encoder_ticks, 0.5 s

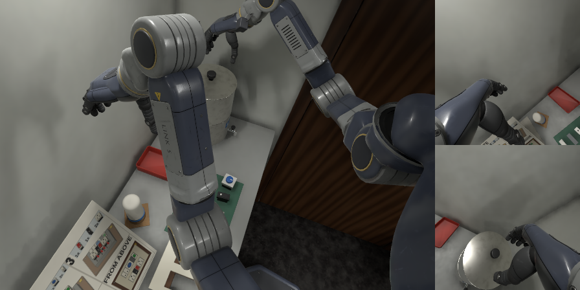R joints 63 68 -42 74 56 -88 -10, 545 -483 1117, -1 0 -100, 100 0 -1, 73, tips 15 3 125, 21 90 126, 4 91 125, -12 91 122, -28 93 108. L joints -35 75 -3 72 -20 -115 23, 538 -69 1233, 0 0 -100, -100 0 0, 96, tips 15 12 123, 21 -106 124, 4 -106 125, -13 -107 122, -28 -104 102. Torso joints 652. Base. Camera 257 176 1638, 21 -55 -81, -88 -47 9
2770,2826,1565,2892,2688,1047,1934,73,15,3,125,21,90,126,4,91,125,-12,91,122,-28,93,108,1645,2905,2011,2870,1818,735,2310,96,15,12,123,21,-106,124,4,-106,125,-13,-107,122,-28,-104,102,652,0,0,2048

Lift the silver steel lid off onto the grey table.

2731,2805,1555,2807,2660,1126,1893,73,15,2,125,21,91,126,4,92,125,-12,91,122,-27,93,108,1644,2905,2011,2871,1817,734,2310,96,15,12,123,21,-106,124,4,-106,125,-13,-107,122,-28,-104,102,653,0,0,2048
